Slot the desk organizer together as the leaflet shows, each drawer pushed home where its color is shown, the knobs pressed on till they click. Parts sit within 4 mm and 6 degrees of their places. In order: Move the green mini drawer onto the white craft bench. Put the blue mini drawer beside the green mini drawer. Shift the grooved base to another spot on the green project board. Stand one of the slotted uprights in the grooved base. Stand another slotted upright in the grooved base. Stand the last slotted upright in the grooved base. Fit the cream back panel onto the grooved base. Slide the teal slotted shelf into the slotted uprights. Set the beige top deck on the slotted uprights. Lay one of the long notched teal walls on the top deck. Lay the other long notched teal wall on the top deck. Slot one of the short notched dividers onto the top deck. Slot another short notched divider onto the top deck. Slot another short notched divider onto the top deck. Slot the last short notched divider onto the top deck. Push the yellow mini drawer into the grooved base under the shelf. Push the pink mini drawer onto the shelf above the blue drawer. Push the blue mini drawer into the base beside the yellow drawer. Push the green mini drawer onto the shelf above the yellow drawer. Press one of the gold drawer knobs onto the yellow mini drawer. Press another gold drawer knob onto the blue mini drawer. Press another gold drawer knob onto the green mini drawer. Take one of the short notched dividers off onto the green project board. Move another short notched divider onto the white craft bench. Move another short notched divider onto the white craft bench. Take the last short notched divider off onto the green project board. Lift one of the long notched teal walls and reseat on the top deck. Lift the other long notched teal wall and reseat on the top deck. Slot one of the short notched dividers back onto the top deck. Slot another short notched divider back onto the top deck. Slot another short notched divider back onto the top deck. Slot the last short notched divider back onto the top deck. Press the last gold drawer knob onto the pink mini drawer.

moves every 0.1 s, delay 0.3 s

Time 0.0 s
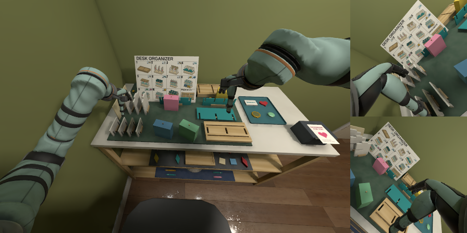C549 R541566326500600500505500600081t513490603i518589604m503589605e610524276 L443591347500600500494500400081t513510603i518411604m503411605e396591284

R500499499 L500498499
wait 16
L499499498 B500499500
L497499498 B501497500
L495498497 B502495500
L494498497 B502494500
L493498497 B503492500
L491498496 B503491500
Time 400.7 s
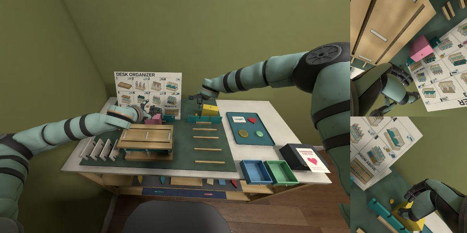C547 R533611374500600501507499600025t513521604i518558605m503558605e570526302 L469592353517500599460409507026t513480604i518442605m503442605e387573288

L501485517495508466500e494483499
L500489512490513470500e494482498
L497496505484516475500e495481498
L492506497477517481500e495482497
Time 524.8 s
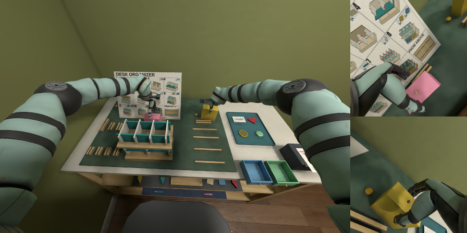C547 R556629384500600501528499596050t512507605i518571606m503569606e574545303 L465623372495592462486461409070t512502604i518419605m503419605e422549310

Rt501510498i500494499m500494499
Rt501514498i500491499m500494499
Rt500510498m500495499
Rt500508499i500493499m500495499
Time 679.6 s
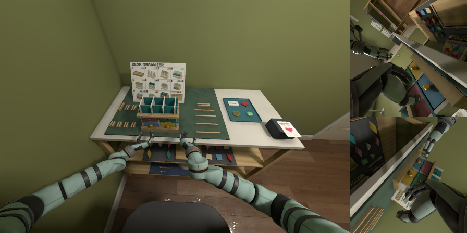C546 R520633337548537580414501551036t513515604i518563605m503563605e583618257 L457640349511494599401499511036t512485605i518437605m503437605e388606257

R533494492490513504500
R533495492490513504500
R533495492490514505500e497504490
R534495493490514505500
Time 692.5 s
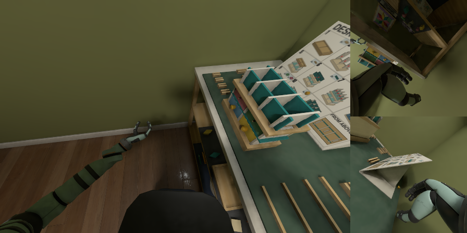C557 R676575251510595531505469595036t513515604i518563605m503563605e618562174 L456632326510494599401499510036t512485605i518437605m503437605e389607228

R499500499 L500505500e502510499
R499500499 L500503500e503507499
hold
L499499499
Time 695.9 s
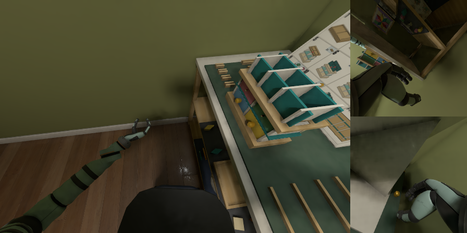C559 R686588295510595530505469595036t513515604i518563605m503563605e630562211 L455629322510494599401499510036t512485605i518437605m503437605e390608222

hold
hold
hold
hold
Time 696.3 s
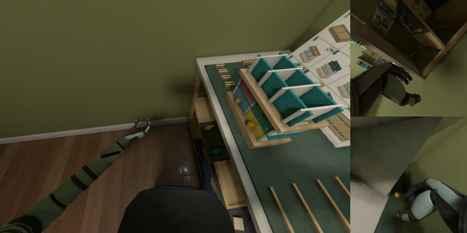C559 R686589298510595531505469595036t513515604i518563605m503563605e630562213 L455629322510494599401499510036t512485605i518437605m503437605e389608222

R498498499
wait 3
R499498500
R499499501e501496503
R498499503499500500500e501496504
R498498504e501498506
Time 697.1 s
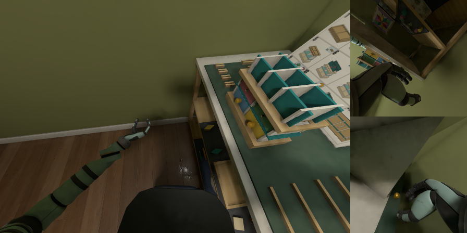C559 R686589298510595531505469595036t513515604i518563605m503563605e630562213 L455629322510494599401499510036t512485605i518437605m503437605e389608222

R498499505500500501500t500502500
R499499505500500501500t500506499i500497500m501498500
R499499504t500501500i500500501m501500500
R498499504499501500500m500499500
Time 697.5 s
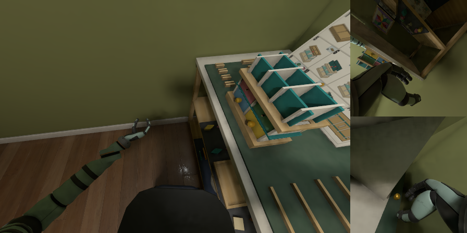C559 R685589299510595530505470595036t513515604i518563605m503563605e630561214 L455629322510494599401499510036t512485605i518437605m503437605e389608222

R498499504i500500501
R499499505500500501500i500499500
R499499505500500501500
R498499504
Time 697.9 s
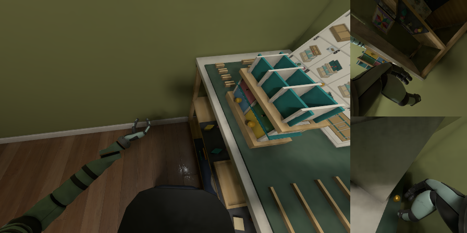C559 R685590302509595529506471595033t513517604i518563606m504562605e630561216 L455629321510494599401499510036t512485605i518437605m503437605e389608222

R498498504500501500500
R499499504t500501500m500499500
R499500504499500501500
R499500505
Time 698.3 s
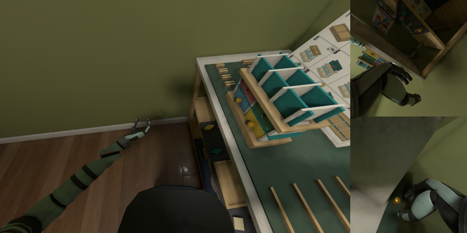C559 R685590305508596528507471595033t513517604i518562606m503562605e630561219 L455629321510494599401499510036t512485605i518437605m503437605e389608222

R498500505i500499500
R498500504
R498500504
R498500504
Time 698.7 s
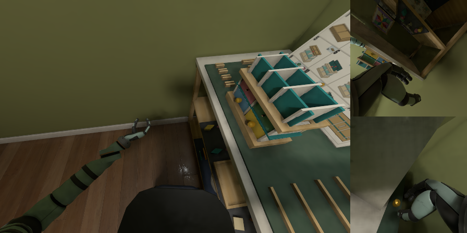C559 R685591307507596527507472596031t513518604i518562606m503561605e630561222 L455629321510494599401499510036t512485605i518437605m503437605e389608222

R498500504
R498501503
R498501503
R498500503
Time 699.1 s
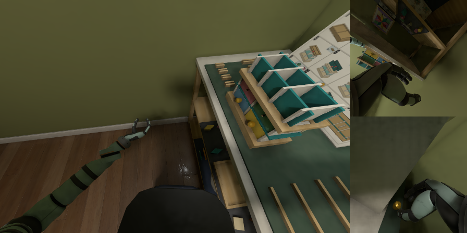C559 R685592309507596527507472596031t513518604i518561606m503561605e630561225 L455629321510494599401499510036t512485605i518437605m503437605e389608222

R499499503
R499498502
hold
hold
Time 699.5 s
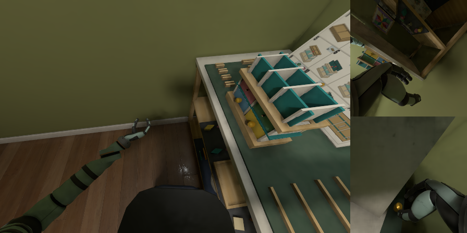C559 R684593311507596527507472596031t513518604i518561606m503561605e630562226 L455629321510494599401499510036t512485605i518437605m503437605e389608222

hold
R499500499
R498502499
R498503499
R499503499
R499503499
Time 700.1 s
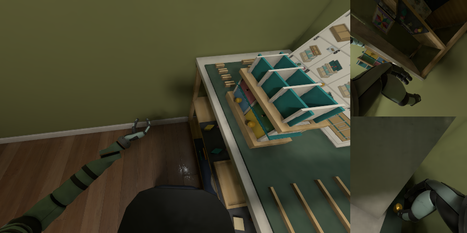C559 R685594312507596527507472596031t513518604i518561606m503561605e629562227 L455629321510494599401499510036t512485605i518437605m503437605e389608222

R499503499
R499503499
R499502499
R499501499
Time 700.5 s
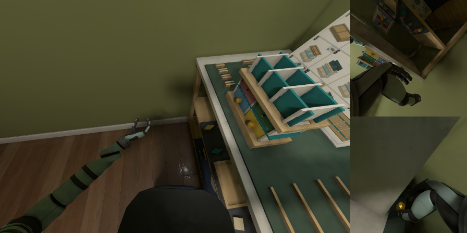C559 R684596312507596528507472596031t513518604i518561606m503561605e629563228 L455629321510494599401499510036t512485605i518437605m503437605e389608222

hold
R498499499
hold
hold
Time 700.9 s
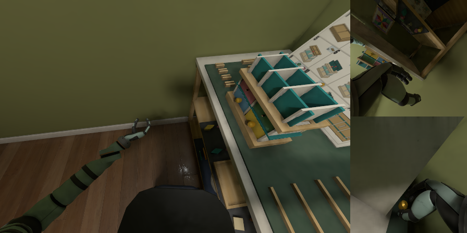C559 R684598312507596528507472596031t513518604i518561606m503561605e629564228 L455629321510494599401499510036t512485605i518437605m503437605e389608222

Ri500499499
R499499499499501500500t501501500i500498499
R499499500498501500500t501507499i500495499m500498500
R499499500t502513497i500492498m500496499
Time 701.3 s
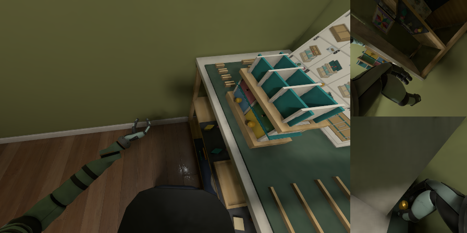C559 R684598312507596527507472596030t512518604i518561606m503561605e629564228 L455629321510494599401499510036t512485605i518437605m503437605e389608222

R499499500499500500500t502519495i499488497m500494498
Rt502515495i499490497m500494498
R499498498t501509498i500492499m500496500
Ri500493499m500495500
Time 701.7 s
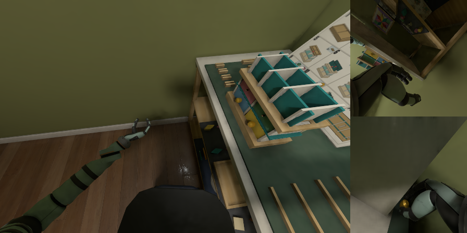C559 R684599312507597525508474596018t513526603i518554604m503558604e629564228 L455629321510494599401499510036t512485605i518437605m503437605e389608222

R499499499t500507498i500493498m501494499
Rt501509497i499492497m501493498
Rt501511496
Rt501512496i500493498m500493498
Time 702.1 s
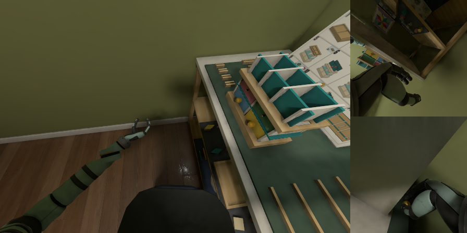C559 R684598312507597525508475596010t513531602i518550604m503556605e629564229 L455629321510494599401499510036t512485605i518437605m503437605e389608222

Rm500492497
Rt500511496
Rm501491497
Rt499510496m501490497
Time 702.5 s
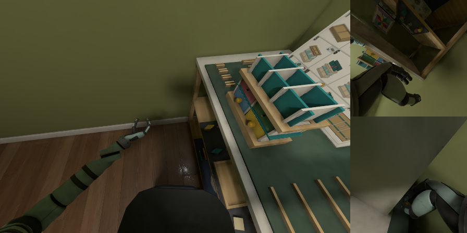C559 R684598312507597525508475596006t514532602i517546603m503555605e629564229 L455629321510494599401499510036t512485605i518437605m503437605e390608222

hold
Rt499505498i500499500m500495498
Rt500500499i500501500m500500499
Rt500499500m500501500
R499499499t500498500i500502500m500502500
Rt500498500i500503500m500502500
hold
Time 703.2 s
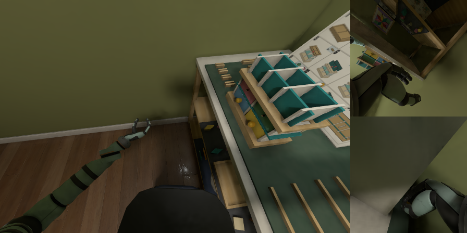C559 R684598312508597525508475596005t514533602i518544602m503556604e629564229 L455629321510494599401499510036t512485605i518437605m503437605e390608222

Rt500494501i500507501m500504500
R499497499t499492502i500509503
R499496499t499489502i500511503m500505501
R499496499i500509502m500502501
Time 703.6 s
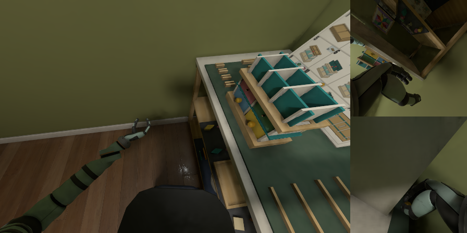C559 R684599312507597525508475596010t514530602i518547602m503558604e629564229 L455629321510494599401499510036t512485605i518437605m503437605e389608222

Rt499494501m500500501
Ri500503500
hold
Rt500498500i500501500
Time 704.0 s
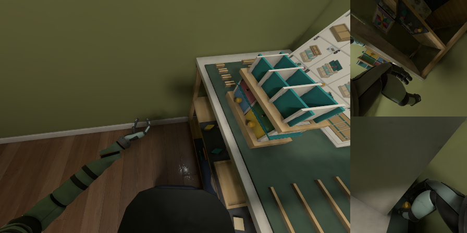C559 R684598312507597525508475596029t513520604i518559605m503563605e629564229 L455629321510494599401499510036t512485605i518437605m503437605e389608222

hold
R499497499t500498500
R501497500500501500500
R502497500501503500500
R503497500501504499500
R504497500500504499500
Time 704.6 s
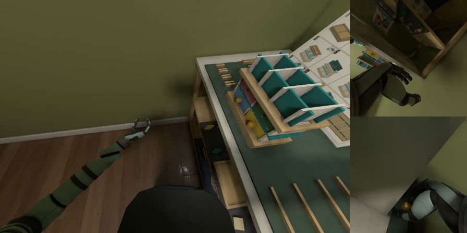C559 R685598312507597525508475596032t513517604i518561605m503562606e629563229 L455629321510494599401499510036t512485605i518437605m503437605e389608222

R503497501500503500500
R502497501501503500500
R502499500501503499500
hold
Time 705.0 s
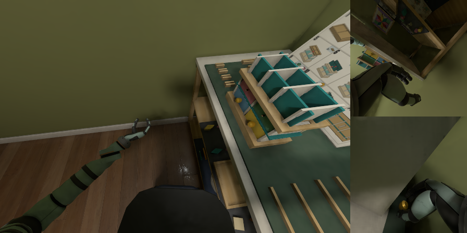C559 R687598313509597524513474596032t513517604i518561605m503562606e629563229 L455629321510494599401499510036t512485605i518437605m503437605e389608222

hold
hold
R499498499t500501500m500499499
Rt500506499i500497499m500497499
R499499499t500502500i500498500
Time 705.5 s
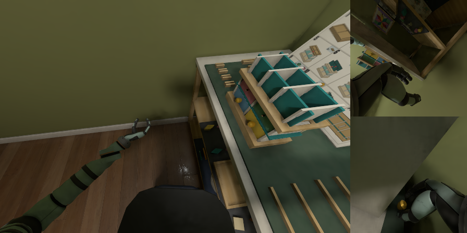C559 R688598313511596525516473595032t513517604i518561605m503562606e629563229 L455629321510494599401499510036t512485605i518437605m503437605e389608222

Rt500503500i500498500
Rt501510498i500494499m501497499
Rt500501500i500500501m501500500
Rt500504499i500497500m500498500
Rt499497501i500500501m500500501
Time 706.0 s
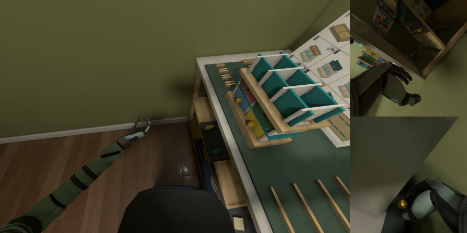C559 R688598313511596525516473595026t513520604i518559605m503559605e629563230 L455629321510494599401499510036t512485605i518437605m503437605e389608222

Rt500499501i500498500
Rt500507499i500494499m500498500
R499499499t500500501i500499500m500499500
Rt500507498i500495498m500497499
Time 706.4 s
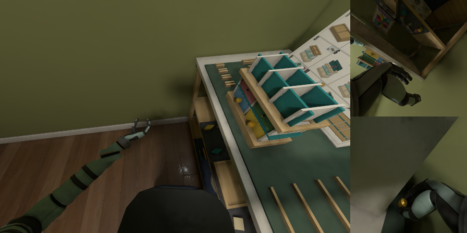C559 R688598313511596525516473595021t513523604i518556605m504558605e629563230 L455629321510494599401499510036t512485605i518437605m503437605e389608222

Rt501512496i499491497m500496498
hold
Rt502514495i499489496m500496499
Rt503514495i500487496
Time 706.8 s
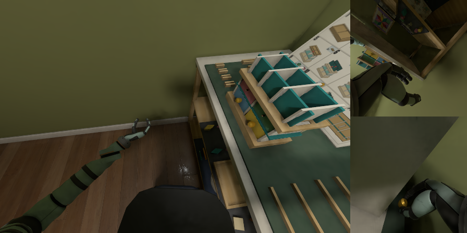C559 R688598313511596525516473595018t513525604i518554605m504556605e629563230 L455629321510494599401499510036t512485605i518437605m503437605e389608222

Rt503515495i500486496m500497500
hold
Ri499485495
Rt504515495i498483494m500497499
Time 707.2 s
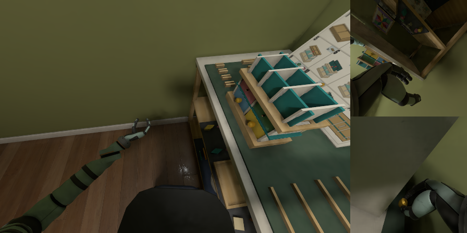C559 R688598313511596525516473595012t512528603i518554605m504551603e629563230 L455629321510494599401499510036t512485605i518437605m503437605e389608222

hold
Rt502508498i499492498m500499500
R499499499t500501500i501500500m500501500
Rt500499500i501501500m500502501
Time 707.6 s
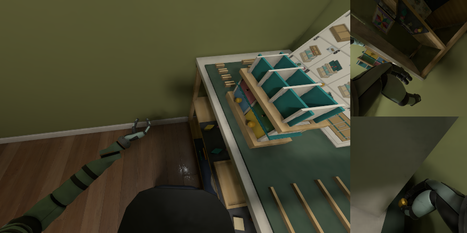C559 R688598313511596525516473595011t511529603i518554605m504550603e629563230 L455629321510494599401499510036t512485605i518437605m503437605e390608222

R499499500i501502499m500503500
Rt500499499i501502499m500503500
Ri500501500
R498498500
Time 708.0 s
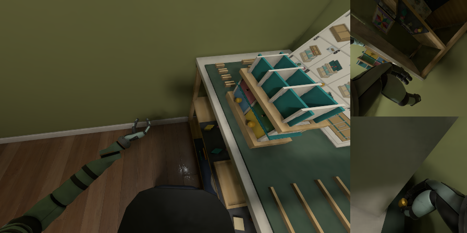C559 R688598313511596525516473595014t511527604i518556606m504550604e629563230 L455629321510494599401499510036t512485605i518437605m503437605e389608222

R498499500m500501500
hold
hold
hold
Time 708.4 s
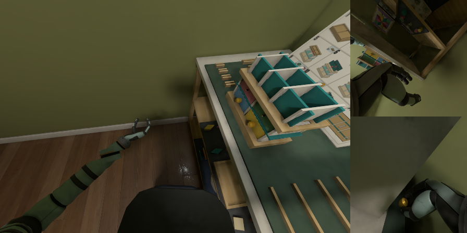C559 R687599314510596525516473595016t511526603i519557605m504553603e629563230 L455629321510494599401499510036t512485605i518437605m503437605e389608222

Rt502500502i499495500m500498502
hold
Rt501501501i499497500
Rt501497500i500500499m500495500
Rm500495500
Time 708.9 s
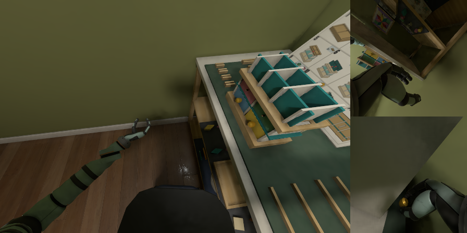C559 R687599314511596525516473595016t511526604i518556606m504553605e629564230 L455629321510494599401499510036t512485605i518437605m503437605e389608222

Rm500495500
Rm500499500
Rt501507499i500496499m500498499
Rt502514496i499491497m500496497
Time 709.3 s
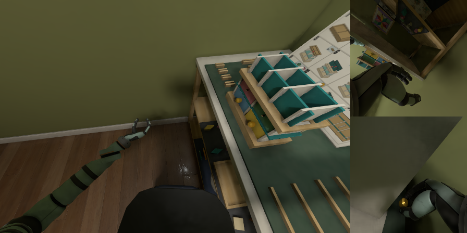C559 R688599314511596525516473595014t512525604i518555605m504548606e629564230 L455629321510494599401499510036t512485605i518437605m503437605e389608222

Rt502519494i499488497m500494497
Rt502517494
Ri500487496
R499497499t502516495i499485495
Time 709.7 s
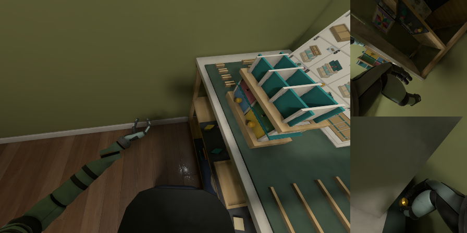C559 R687599314511596525516474595010t512527603i518554604m503547605e629564230 L455629321510494599401499510036t512485605i518437605m503437605e389608222

Ri499484494
R499495498t502516494
R499494497
R498493496501499500500
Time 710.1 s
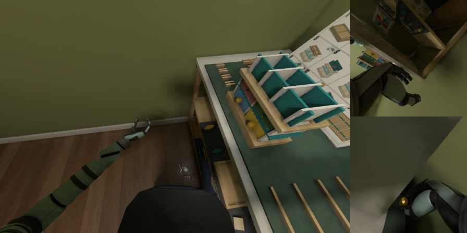C559 R688599314511596525516474595007t512529603i518555605m503544604e629564230 L455629321510494599401499510036t512485605i518437605m503437605e389608222

R498492495
R498490494501499500500
R499490491
R499490487501499500500t503516494i499483494m500498500
